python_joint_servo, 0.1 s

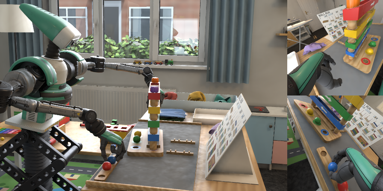R joints 59 91 -70 130 70 -37 16, 413 -260 39, -4 6 -100, 86 50 0, 30, tips 15 22 124, 24 67 125, 7 67 125, -10 41 59, -21 40 54. L joints 99 81 -94 94 123 -54 -19, 509 320 132, -19 -35 -92, -89 46 0, 32, tips 14 -14 124, 15 -80 125, 6 -44 74, -10 -40 66, -21 -39 59. Torso joints 190. Base. Camera 730 -1541 549, -14 97 -19, 99 15 1
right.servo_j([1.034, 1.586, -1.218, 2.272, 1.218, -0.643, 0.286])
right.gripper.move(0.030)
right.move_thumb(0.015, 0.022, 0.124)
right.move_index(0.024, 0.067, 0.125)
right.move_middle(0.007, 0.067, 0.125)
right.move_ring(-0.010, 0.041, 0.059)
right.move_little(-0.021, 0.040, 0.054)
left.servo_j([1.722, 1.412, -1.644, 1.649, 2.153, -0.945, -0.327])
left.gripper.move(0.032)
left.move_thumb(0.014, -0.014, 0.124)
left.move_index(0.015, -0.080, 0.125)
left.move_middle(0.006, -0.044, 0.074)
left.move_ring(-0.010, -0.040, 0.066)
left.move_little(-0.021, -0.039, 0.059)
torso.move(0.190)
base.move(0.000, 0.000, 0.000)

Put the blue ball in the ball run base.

right.servo_j([1.034, 1.589, -1.218, 2.271, 1.222, -0.643, 0.282])
right.gripper.move(0.015)
right.move_thumb(0.015, 0.031, 0.122)
right.move_index(0.023, 0.063, 0.124)
right.move_middle(0.006, 0.062, 0.124)
right.move_ring(-0.010, 0.042, 0.058)
right.move_little(-0.021, 0.041, 0.052)
left.servo_j([1.722, 1.412, -1.644, 1.650, 2.152, -0.945, -0.326])
left.gripper.move(0.033)
base.move(0.000, 0.000, -0.001)
